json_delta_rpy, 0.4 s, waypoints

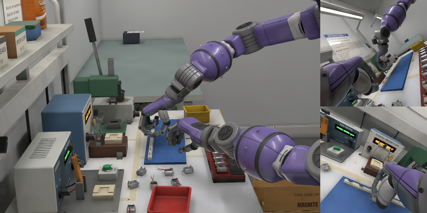R 604 -184 46, 5 12 -99, 100 -8 4, 0, tips 17 39 106, 19 51 108, 7 44 67, -10 42 60. L 517 -20 84, 48 -48 -73, -47 57 -68, 10, tips 15 -34 124, 21 -59 126, 4 -59 125, -12 -60 122. Base. Camera 491 1248 570, 6 -96 -28, -100 -5 -3

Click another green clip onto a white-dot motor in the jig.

{"right": {"position": {"x": -72.6, "y": 46.2, "z": 20.0}, "rotation": {"roll": 0.0, "pitch": 0.2, "yaw": 0.1}, "thumb": {"thumb_x": 0.3, "thumb_y": 2.7, "thumb_z": -1.4}, "index": {"index_x": 0.6, "index_y": -2.8, "index_z": -1.7}, "middle": {"middle_x": 0.0, "middle_y": -0.1, "middle_z": 1.1}, "ring": {"ring_x": 0.0, "ring_y": -0.5, "ring_z": 0.2}}, "left": {"position": {"x": -0.3, "y": 0.1, "z": -0.3}, "rotation": {"roll": 0.1, "pitch": 0.1, "yaw": 0.1}, "grip": 0.11, "thumb": {"thumb_x": 0.1, "thumb_y": 0.3, "thumb_z": 0.1}, "index": {"index_x": 0.0, "index_y": -0.2, "index_z": 0.2}, "middle": {"middle_x": 0.0, "middle_y": -0.1, "middle_z": 0.1}}, "base": {"forward": -0.1, "left": 0.0, "turn_left": 0.0}}
